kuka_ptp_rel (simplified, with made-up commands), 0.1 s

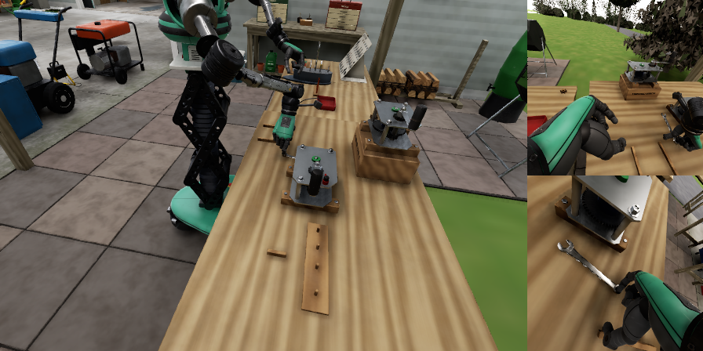R joints 39 61 -73 102 52 -86 157, 357 -319 872, 12 28 -95, -36 -88 -31, 40, tips 15 9 115, 15 84 116, 7 44 74, -10 40 66, -21 39 59. L joints 89 49 -115 127 19 -32 128, 391 -29 1087, -7 -69 -72, -99 11 0, 17, tips 15 -25 124, 15 -70 125, 6 -43 74, -10 -40 66, -21 -40 59. Torso joints 425. Base. Camera 206 -1237 1447, 5 78 -62, 100 -2 5

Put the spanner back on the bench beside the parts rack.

R: PTP_REL {A1 -0.10, A2 0.21, A3 0.01, A4 0.58, A5 -0.03, A6 -0.16, A7 0.34}
R: GRIP(40.4)
L: GRIP(16.2)
